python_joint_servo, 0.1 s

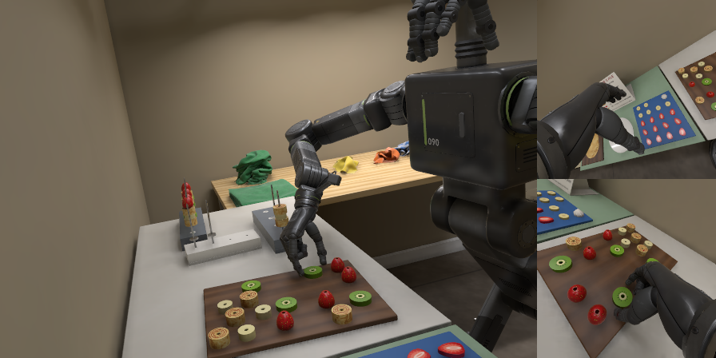R joints 65 55 -89 123 -141 45 -105, 396 -98 35, -10 36 -93, 97 26 0, 35, tips 15 13 125, 15 81 126, 6 44 74, -10 40 66, -21 39 60. L joints 118 62 -56 104 91 -115 40, 362 328 484, 0 0 -100, -100 1 0, 96, tips 15 12 123, 21 -106 124, 4 -106 125, -13 -107 122, -28 -104 102. Torso joints 336. Base. Camera 785 761 480, -33 -91 -23, -92 37 -13
right.servo_j([1.130, 0.965, -1.561, 2.147, -2.454, 0.792, -1.838])
right.gripper.move(0.035)
right.move_thumb(0.015, 0.013, 0.125)
right.move_index(0.015, 0.081, 0.126)
right.move_middle(0.006, 0.044, 0.074)
right.move_ring(-0.010, 0.040, 0.066)
right.move_little(-0.021, 0.039, 0.060)
left.servo_j([2.058, 1.084, -0.981, 1.810, 1.595, -2.012, 0.701])
left.gripper.move(0.096)
left.move_thumb(0.015, 0.012, 0.123)
left.move_index(0.021, -0.106, 0.124)
left.move_middle(0.004, -0.106, 0.125)
left.move_ring(-0.013, -0.107, 0.122)
left.move_little(-0.028, -0.104, 0.102)
torso.move(0.336)
base.move(0.000, 0.000, 0.000)

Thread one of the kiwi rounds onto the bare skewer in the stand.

right.servo_j([1.113, 0.960, -1.563, 2.136, -2.476, 0.782, -1.832])
right.gripper.move(0.028)
right.move_thumb(0.015, 0.020, 0.124)
right.move_index(0.015, 0.076, 0.126)
right.move_little(-0.021, 0.039, 0.059)
